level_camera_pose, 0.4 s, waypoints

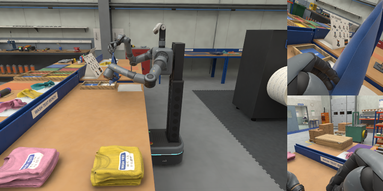R -287 191 1700, 13 73 -67, -91 -18 -38, 0, tips 12 45 123, 23 46 123, 6 55 127, -13 48 121. L -269 415 1615, 49 51 71, 81 4 -59, 34, tips 17 -22 123, 26 -72 125, 6 -72 125, -15 -72 121. Base. Camera 606, 0 35 94, 100 -1 0
R428548675513573433409482462000t500500500i500500500m500500500r500500500 L433604654549551571581504441034t500500500i500500500m500500500r500500500 B500500500

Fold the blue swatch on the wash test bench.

Rt510531484i498483491m500483491 L434604656549550571581504441034r500499500
